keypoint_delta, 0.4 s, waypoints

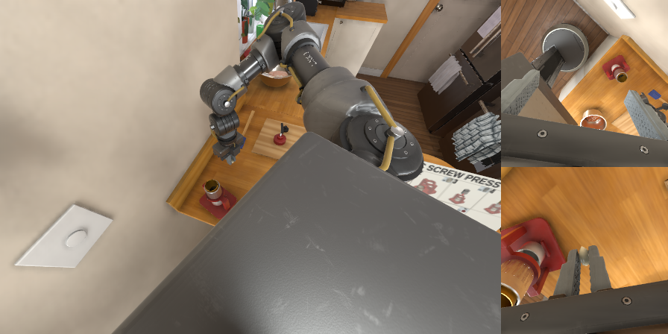R -79 563 397, 1 100 1, 68 -1 73, 13. L -253 117 34, 0 100 0, -11 0 99, 110. Base. Head -49 57. Camera 1628, 0 84 54, 100 0 0

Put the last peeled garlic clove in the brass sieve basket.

R460460420515500497485500503 L499501500499500500501500501 B500500501 E501500
